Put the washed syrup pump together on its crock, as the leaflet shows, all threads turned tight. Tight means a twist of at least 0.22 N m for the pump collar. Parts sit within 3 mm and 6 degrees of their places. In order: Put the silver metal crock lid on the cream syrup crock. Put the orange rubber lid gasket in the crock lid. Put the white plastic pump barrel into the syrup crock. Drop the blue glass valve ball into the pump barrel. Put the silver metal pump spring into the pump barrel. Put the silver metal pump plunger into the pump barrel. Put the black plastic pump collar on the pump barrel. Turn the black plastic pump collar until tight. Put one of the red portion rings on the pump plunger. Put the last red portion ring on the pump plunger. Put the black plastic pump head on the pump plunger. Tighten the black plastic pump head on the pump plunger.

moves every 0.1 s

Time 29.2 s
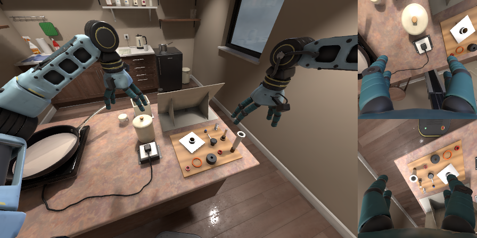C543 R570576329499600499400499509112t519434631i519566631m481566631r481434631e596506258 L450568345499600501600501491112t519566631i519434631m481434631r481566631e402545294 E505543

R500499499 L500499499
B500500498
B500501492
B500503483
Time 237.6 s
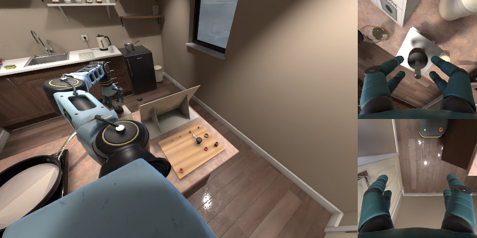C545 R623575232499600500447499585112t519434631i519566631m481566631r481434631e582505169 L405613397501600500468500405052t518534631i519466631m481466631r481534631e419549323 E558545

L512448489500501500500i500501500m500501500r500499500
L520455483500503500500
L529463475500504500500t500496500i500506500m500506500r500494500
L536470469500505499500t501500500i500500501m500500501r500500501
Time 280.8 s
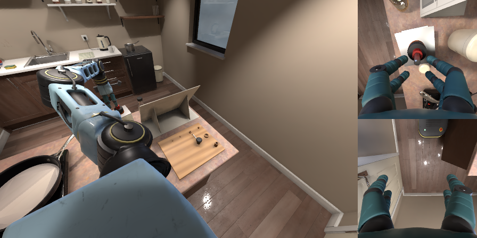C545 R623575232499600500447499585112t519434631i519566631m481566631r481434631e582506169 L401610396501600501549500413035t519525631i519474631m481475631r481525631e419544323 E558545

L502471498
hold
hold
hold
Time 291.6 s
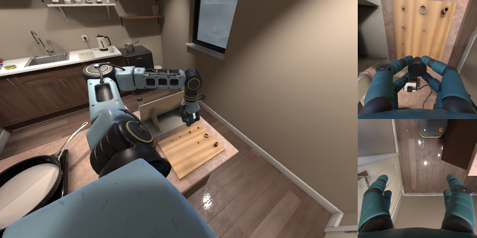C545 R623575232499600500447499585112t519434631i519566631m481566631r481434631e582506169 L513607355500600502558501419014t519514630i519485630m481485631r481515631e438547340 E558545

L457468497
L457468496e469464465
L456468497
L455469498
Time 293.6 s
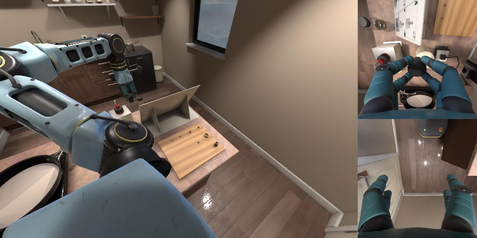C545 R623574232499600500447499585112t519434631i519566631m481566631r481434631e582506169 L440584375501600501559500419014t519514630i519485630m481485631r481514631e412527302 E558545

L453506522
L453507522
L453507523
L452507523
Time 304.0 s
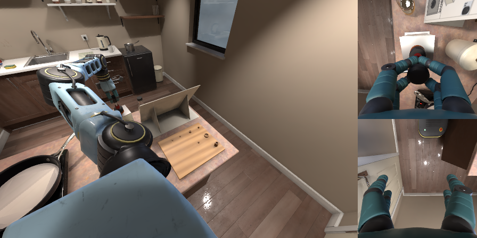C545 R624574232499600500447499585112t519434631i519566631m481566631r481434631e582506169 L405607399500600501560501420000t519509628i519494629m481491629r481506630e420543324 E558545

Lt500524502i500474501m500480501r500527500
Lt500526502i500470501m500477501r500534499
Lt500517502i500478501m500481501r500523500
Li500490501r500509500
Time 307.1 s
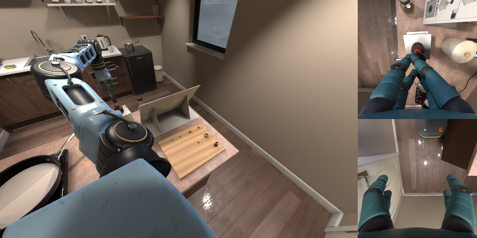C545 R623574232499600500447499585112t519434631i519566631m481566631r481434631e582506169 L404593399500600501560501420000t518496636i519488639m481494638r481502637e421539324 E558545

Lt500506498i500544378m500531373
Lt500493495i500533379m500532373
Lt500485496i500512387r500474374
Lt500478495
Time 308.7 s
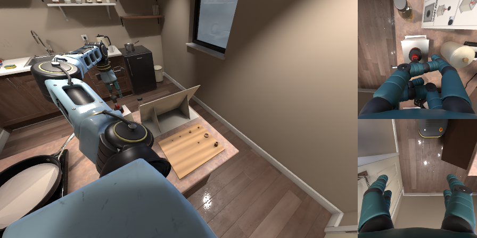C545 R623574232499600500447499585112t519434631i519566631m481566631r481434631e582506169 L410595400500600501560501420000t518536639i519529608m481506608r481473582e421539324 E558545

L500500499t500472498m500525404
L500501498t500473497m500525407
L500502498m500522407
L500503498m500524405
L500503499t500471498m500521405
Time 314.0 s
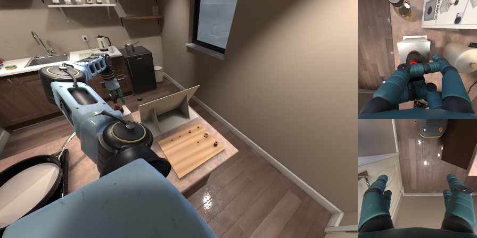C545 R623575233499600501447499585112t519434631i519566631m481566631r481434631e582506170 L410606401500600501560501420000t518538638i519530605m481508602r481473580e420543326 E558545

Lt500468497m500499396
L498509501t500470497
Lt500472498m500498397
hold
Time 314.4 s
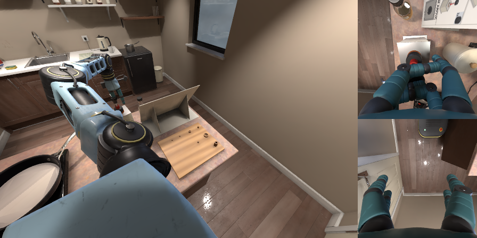C545 R623575233499600501447499585112t519434631i519566631m481566631r481434631e581506170 L410607401499600501560501420000t518538638i519530605m481508601r481474580e420543326 E558545

Lt500467496m500497397
L498509501t500470498
Lt500471497
Lt500467496m500496398
Lt500471498
Lt500470498m500495398
L498502502500500500500t500468496
L498501501500500499500t500470498
L498499501t500471498
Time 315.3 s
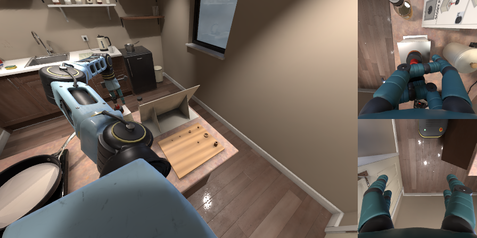C545 R623575233499600501447499585112t519434631i519566631m481566631r481434631e582506170 L410606401499600501560501420000t518538638i519530605m481508602r481474580e420543326 E558545

L498496500t500470498m500494398
L498494500t500469497
L497493501t500471497
L496494502m500503400
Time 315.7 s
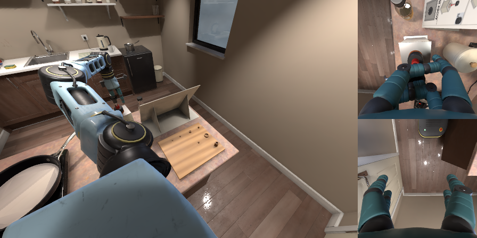C545 R623574232499600500447499585112t519434631i519566631m481566631r481434631e582505169 L410605401500600501560501420000t518538638i519530605m481508602r481473580e421542325 E558545

Lt500466496m500516408
Lt500468497m500520411
Lt500470498
Lt500468497m500522410
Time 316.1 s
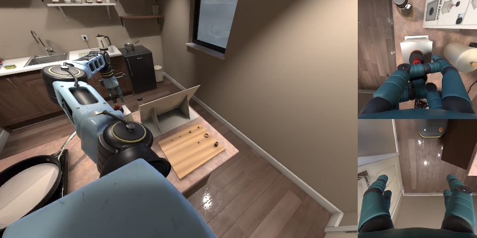C545 R623574232499600500447499585112t519434631i519566631m481566631r481434631e582506169 L409604401500600501560501420000t518538638i519531604m481507605r481473582e422543326 E558545

Lm500521410
Lt500472498m500523410
L500500498t500469498m500522409
L500503499t500469497m500523410
L499506499t500465496m500522409
L499508500t500467496m500524410
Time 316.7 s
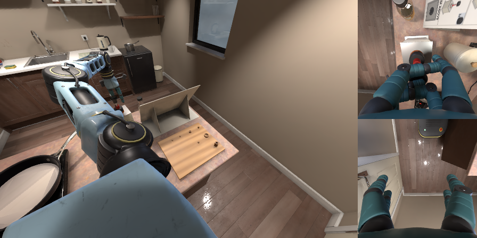C545 R623574232499600500447499585112t519434631i519566631m481566631r481434631e582506169 L409605402500600501560501420000t518538638i519531604m481507605r481473581e422543326 E558545

L498509500t500471498m500516402
L497509501t500469498m500509396
L497509502t500468497m500504394
L497508503501501499500m500504394
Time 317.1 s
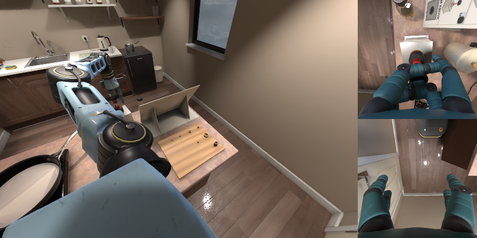C545 R623575233499600501447499585112t519434631i519566631m481566631r481434631e582506170 L408606403500600501560501420000t518539639i519531604m481508603r481473581e422544328 E558545

L497509503501502499500m500502395
hold
L497510502500503500500
hold
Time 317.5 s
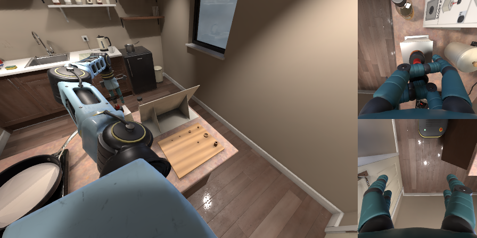C545 R623575233499600501447499585112t519434631i519566631m481566631r481434631e581506170 L408606403500600501558501419000t518538639i519531604m481508602r481474580e422544329 E558545

L497510503500503500500m500501396
L497510503501503499500m500500396
L497510503501503499500
L497509502501503499500
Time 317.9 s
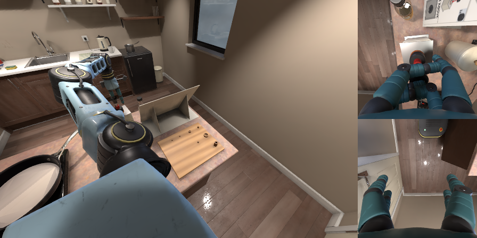C545 R623575233499600501447499585112t519434631i519566631m481566631r481434631e581506170 L408607403499600501556501417000t518538639i519531604m481508602r481474580e422544329 E558545

L497510502501503499500m500499397
L497510502501503499500
Lm500498397
L497510503
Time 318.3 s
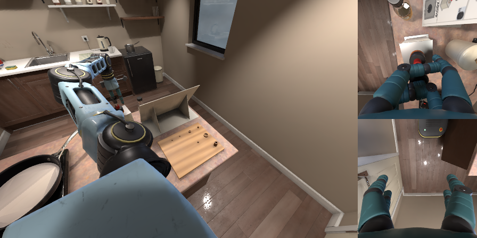C545 R623575233499600501447499585112t519434631i519566631m481566631r481434631e581506171 L408607403499600501554501416000t518538639i519531604m481508601r481474580e422544329 E558545

L497511503m500497397
hold
Lm500496398
hold
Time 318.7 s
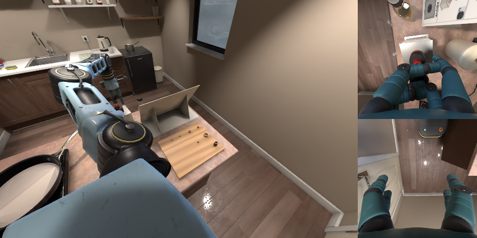C545 R623575233499600501447499585112t519434631i519566631m481566631r481434631e581506171 L408607403499600501554501416000t518538639i519531604m481508601r481474580e422545329 E558545

hold
Lm500495398
hold
Lm500495399
Lm500494399
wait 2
L497501502500500499500
L498499501
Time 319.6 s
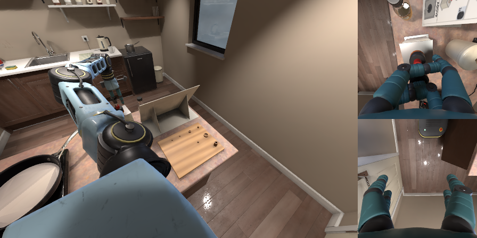C545 R623575233499600501447499585112t519434631i519566631m481566631r481434631e581506170 L408607403499600501554501416000t518538639i519531604m481508601r481474579e422544329 E558545

L498494500m500493399
L499489498
L500489497
L501491496m500511405
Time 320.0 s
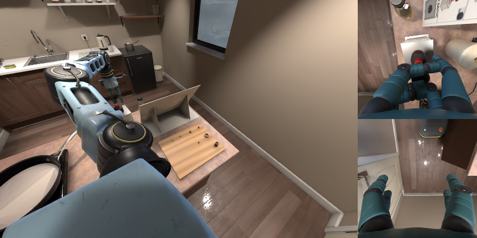C545 R623574232499600500447499585112t519434631i519566631m481566631r481434631e582505168 L408605402500600500554500416000t518538639i519531604m481508602r481474580e422543326 E558545

Lm500518410
Lm500520412
hold
Lm500522410
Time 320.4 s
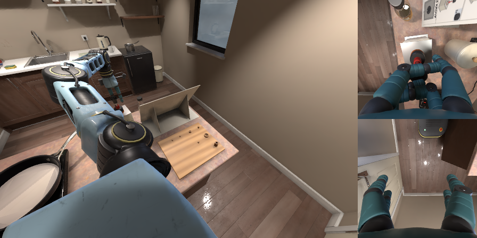C545 R623574232499600500447499585112t519434631i519566631m481566631r481434631e582506169 L408604402500600501554501416000t518538639i519531604m481507604r481474581e422543326 E558545

Lm500521410
Lm500523410
L500497498m500521410
L500494498m500523410
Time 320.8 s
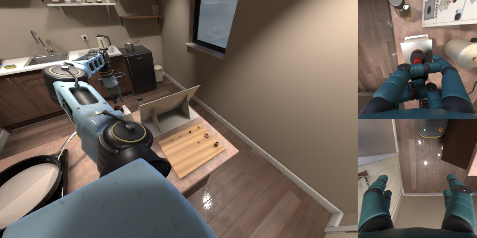C545 R623574232499600500447499585112t519434631i519566631m481566631r481434631e582506169 L408604402500600501554501416000t518538639i519531604m481507605r481474581e422543326 E558545

L498490497501498500500m500521409
L496486494501495500500m500523410
L494484491501492500500m500521409
L494484489500490500500m500523410
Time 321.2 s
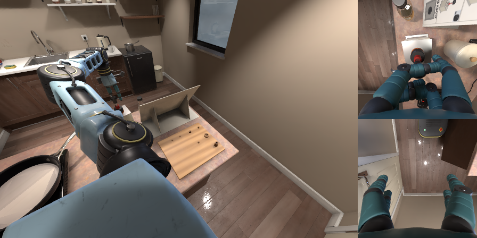C545 R623574232499600500447499585112t519434631i519566631m481566631r481434631e582505169 L408600401500600502557501418000t518538639i519531604m481507605r481474581e421541324 E558545

L494486490500491499500m500521409
L495489492500493499500m500523410
L496493494500495500500m500521409
L498496496500497500500m500523410
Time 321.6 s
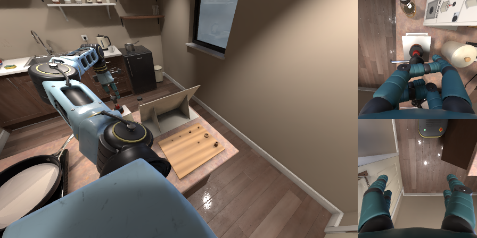C545 R623574232499600500447499585112t519434631i519566631m481566631r481434631e582506169 L406596399500600502564501423000t518538639i519531604m481507605r481473581e419540323 E558545

Lm500522409
Lm500523410
Lm500522409
Lm500523410
Lm500522409
Lt500475498i500503416m500528416r500494437
Lt500485499i500516453m500539450r500480471
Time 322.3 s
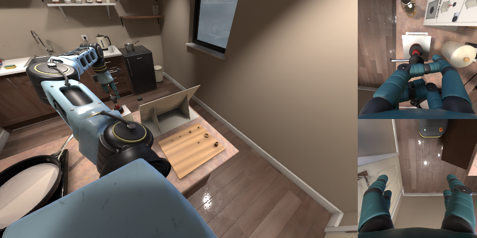C545 R623574232499600500447499585112t519434631i519566631m481566631r481434631e582506169 L406596398500600502565501424000t518539638i519531604m481507606r481473582e419539322 E558545

Lt500507499i500504497m500529495r500489516
Lt500520495i500466528m500492523r500525547
Lt500524494i500414531m500443522r500576552
Li500407524m500444509r500585547
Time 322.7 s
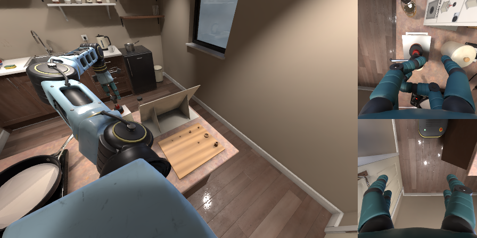C545 R623574232499600500447499585112t519434631i519566631m481566631r481434631e582506169 L406596398500600502565501424053t518560633i519491634m481472636r481494621e419539322 E558545

Li500427506m500461499r500582535
Lm500471494
Li500483495r500525495
L499502498t500489499i500505497m500504497r500499496
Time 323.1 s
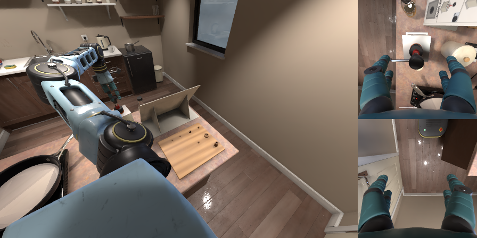C545 R623574232499600500447499585112t519434631i519566631m481566631r481434631e582506169 L406596398500600502565501424112t518565632i519437632m481437632r481560633e419539322 E558545

L499506498m500508498r500495497
L498511498t500490499i500510499m500510499
L498514499t500489499i500510499m500510499r500491499
L498515499t500488500i500511500m500512500r500488500
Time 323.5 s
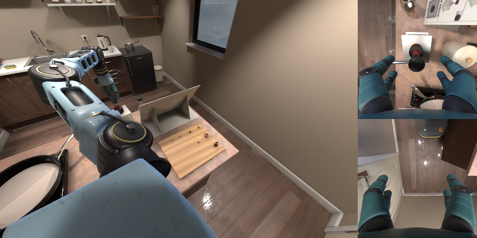C545 R623574232499600500447499585112t519434631i519566631m481566631r481434631e582506169 L405600398500600502565501424085t518550631i519449631m481449631r481550631e419540322 E558545

L499514499t500487500i500512500m500512500r500488500
L500511498t500487500i500512500m500512500r500488500
L500506498t500488500i500512500m500512500r500488500
Lt500489500i500512500m500512500r500488500
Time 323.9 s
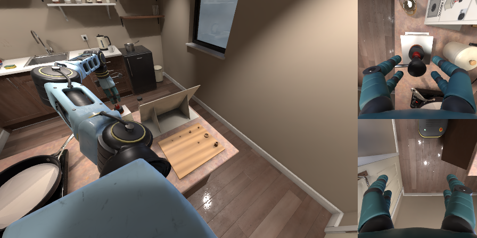C545 R623574232499600500447499585112t519434631i519566631m481566631r481434631e582506169 L405603398500600502565501424056t518535631i519462631m481463631r481536631e419542322 E558545

Lt500495500i500510500m500505500r500495500
Lt500496500i500505500m500505500r500495500
Lt500499500i500501500m500502500r500498500
Lt500494499i500507498m500509498r500491498
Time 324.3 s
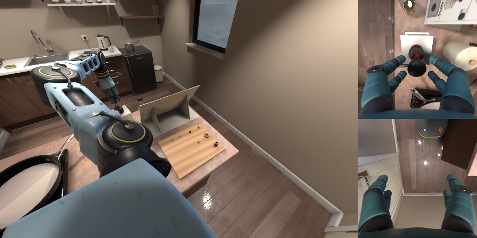C545 R623574232499600500447499585112t519434631i519566631m481566631r481434631e582506169 L405603398500600502565501424045t518530631i519469631m481469631r481531631e419542322 E558545

Lt500495500i500505500m500505500r500495500
Li500505500m500505500r500495500
Lt500496501i500504501m500504501r500496501
Lt500496500i500504500m500504500r500496500
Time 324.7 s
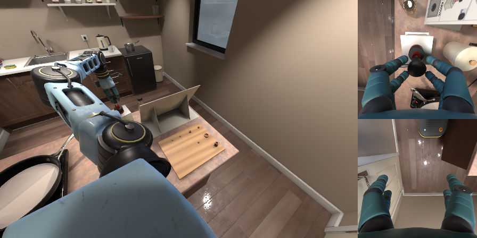C545 R623574232499600500447499585112t519434631i519566631m481566631r481434631e582506169 L405603398500600502565501424033t518524631i519475631m481475631r481524631e419542322 E558545

Lt500495500i500505500m500505500r500495500
Lt500495500i500505500m500505500r500495500
Lt500495500i500505500m500505500r500495500
Lt500495500i500505500m500505500r500495500
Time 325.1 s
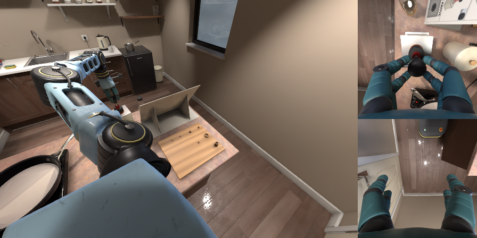C545 R623574232499600500447499585112t519434631i519566631m481566631r481434631e582506169 L405603398500600502565501424022t518518631i519480631m481480631r481519631e419542322 E558545

Lt500495500i500505500m500505500r500495500
Lt500495500i500505500m500505500r500495500
Lt500499500i500501500m500501500r500499500
Lt500496498i500507497m500508497r500493497
Lt500492496i500513494m500514494r500487494
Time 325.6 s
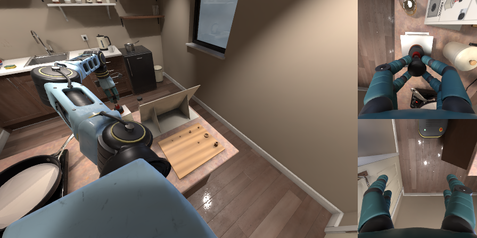C545 R623574232499600500447499585112t519434631i519566631m481566631r481434631e582506169 L405603398500600502565501424017t518516632i519482632m481482632r481517632e419542322 E558545

Lt500489495i500517493m500517493r500484493
Li500515494
Lt500491497
hold
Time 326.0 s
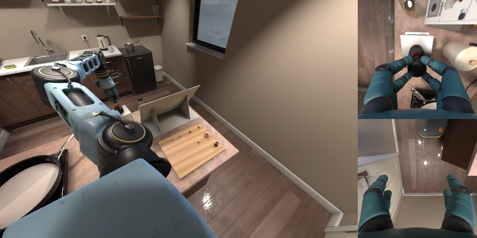C545 R623574232499600500447499585112t519434631i519566631m481566631r481434631e582506169 L405603398500600502565501424013t519514630i519484630m481484631r481515630e419542322 E558545

hold
hold
L499499499499501499500
L499499499498501498500
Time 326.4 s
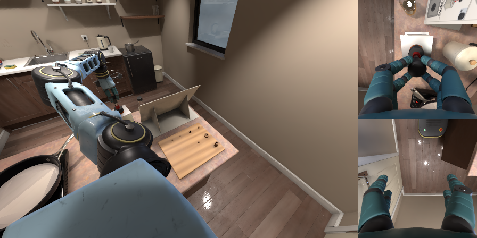C545 R623574232499600500447499585112t519434631i519566631m481566631r481434631e582506169 L405603398501600501565500424013t519514630i519484630m481484631r481515630e419542323 E558545

L499499499497501497500
L499499500496502497500
L499499500496502497500
L499500499496502497500
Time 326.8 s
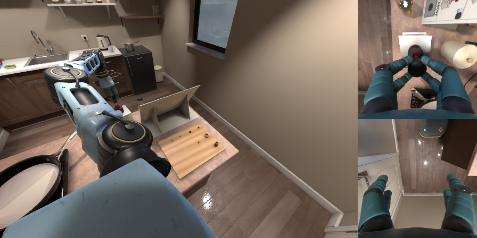C545 R623574232499600500447499585112t519434631i519566631m481566631r481434631e582506169 L405603399504600497563495423013t519514630i519484630m481484630r481515630e422544326 E558545

hold
hold
L499499498
hold
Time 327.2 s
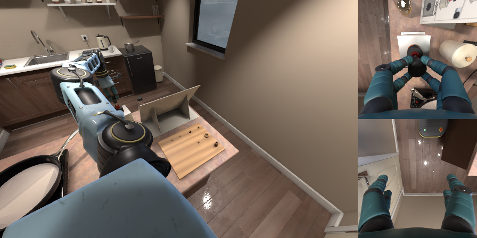C545 R623574232499600500447499585112t519434631i519566631m481566631r481434631e582506169 L405604399506600495563492422013t519514630i519484630m481484630r481515630e424545328 E558545

hold
hold
L500499499499501499500
L499499500498501498500
L499498501497502498500
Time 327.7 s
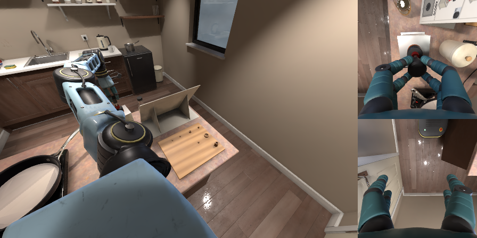C545 R623574232499600500447499585112t519434631i519566631m481566631r481434631e582506169 L405604399506600494562491422013t519514630i519484630m481484630r481515630e425546330 E558545

L499499500497502498500
L500499499
L500499498499501499500
hold
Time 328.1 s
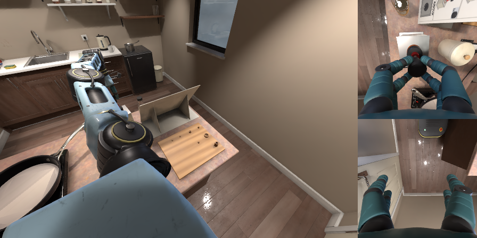C545 R623574232499600500447499585112t519434631i519566631m481566631r481434631e582506169 L404603399508599491561488421013t519514630i519484630m481484630r481515630e429548334 E558545

hold
hold
hold
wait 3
L500499497
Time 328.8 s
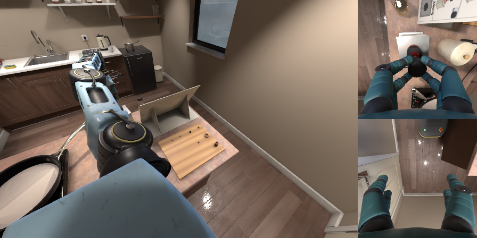C545 R623574232499600500447499585112t519434631i519566631m481566631r481434631e582506169 L404603399508599491560488421013t519514630i519484630m481484630r481515630e430548334 E558545

hold
hold
hold
hold
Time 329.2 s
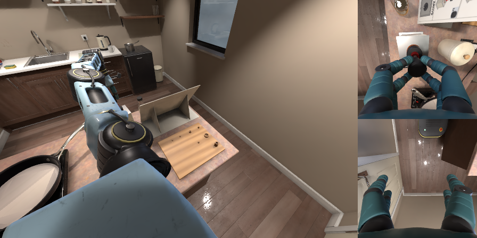C545 R623574232499600500447499585112t519434631i519566631m481566631r481434631e582506169 L404604399508599491560488421013t519514630i519484630m481484630r481515630e429548334 E558545

hold
Lt499494497i501510496m501510496r501490496
Lt500498499i500503499m500503499r500497499
Lt500501500i500499500m500499500r500501500
Lt500503500i500497500m500497500r500503500
Lt500506500i500495500m500495500r500505500
Lt500520500i500480500m500481500r500519500
